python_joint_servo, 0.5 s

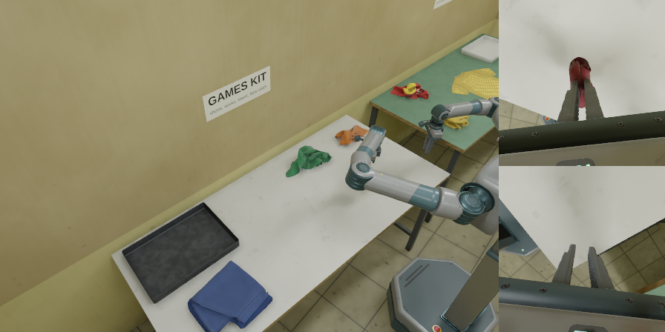R joints 81 53 -79 123 87 -96 19, 505 -258 151, 0 0 -100, 77 -63 0, 26. L joints 102 37 -99 108 94 -84 105, 596 172 198, 7 0 -100, 58 -81 4, 11. Torso joints 699. Base. Camera -200 1450 1625, 60 -40 -70, -60 -80 -6
right.servo_j([1.414, 0.920, -1.373, 2.146, 1.525, -1.677, 0.332])
right.gripper.move(0.026)
left.servo_j([1.775, 0.652, -1.733, 1.880, 1.643, -1.464, 1.834])
left.gripper.move(0.011)
torso.move(0.699)
base.move(0.000, 0.000, 0.000)

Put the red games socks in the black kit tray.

left.servo_j([1.786, 0.760, -1.726, 1.928, 1.590, -1.484, 1.362])
left.gripper.move(0.008)
